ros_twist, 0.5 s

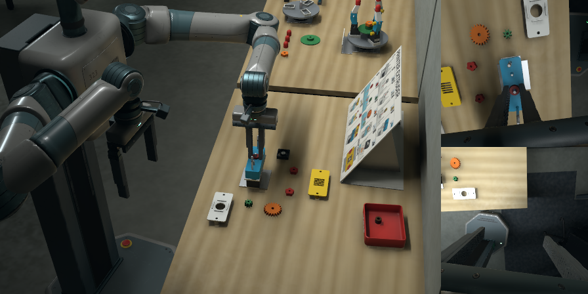R 396 -300 363, 0 0 -100, 0 -100 0, 128. L 514 161 97, 0 0 -100, -98 -19 0, 21. Base. Camera 1057 -1227 1333, -34 70 -63, 92 40 -5

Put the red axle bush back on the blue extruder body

right_twist: {linear: {x: 0.000, y: 0.000, z: 0.000}, angular: {x: 0.00, y: 0.00, z: 0.00}}
right_gripper: {position: 0.128}
left_twist: {linear: {x: 0.000, y: 0.000, z: 0.006}, angular: {x: 0.00, y: 0.00, z: 0.00}}
left_gripper: {position: 0.042}
cmd_vel: {linear: {x: 0.000, y: 0.000}, angular: {z: 0.000}}
